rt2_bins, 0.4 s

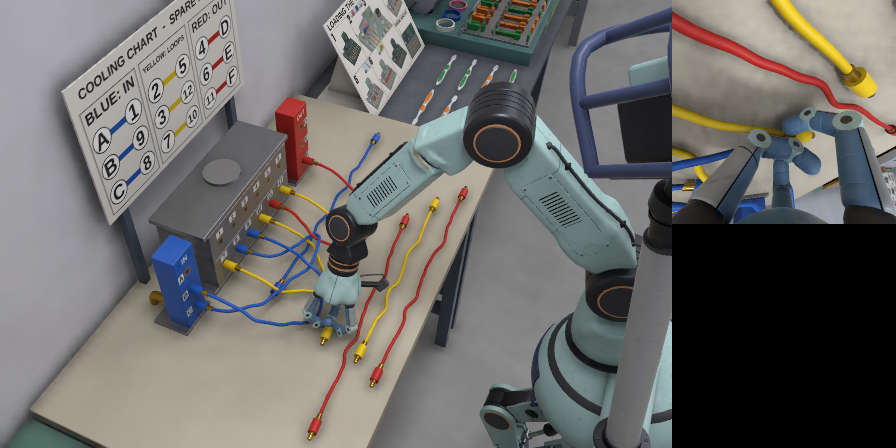R 451 170 861, 4 34 -94, -9 94 33, 16, tips 0 28 101, 10 1 127, -9 1 127. Base. Camera 89 896 2014, 30 -63 -72, -91 -42 -1

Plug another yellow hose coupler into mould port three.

0 127 126 145 131 130 128 233 128 128 128 128 128 128 128 129 129 128 128 128
